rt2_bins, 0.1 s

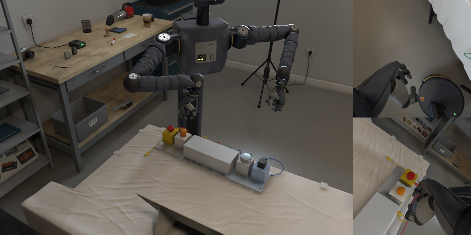R 352 -168 166, 38 20 -91, -67 -62 -41, 12, tips 18 28 107, 17 66 108, 6 44 74, -10 40 66, -21 39 59. L 304 343 123, -30 -55 -78, -48 -62 62, 11, tips 17 -29 106, 17 -66 108, 6 -43 74, -10 -40 66, -22 -39 60. Base. Camera 1637 -622 1081, -80 24 -55, 29 96 0

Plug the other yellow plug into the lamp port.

0 129 110 129 125 131 123 224 128 128 128 128 128 128 128 128 128 128 128 128 128 128 128 128 128 128 128 128 128 225 128 128 128 128 128 128 128 128 128 128 128 128 128 128 128 128 128 128
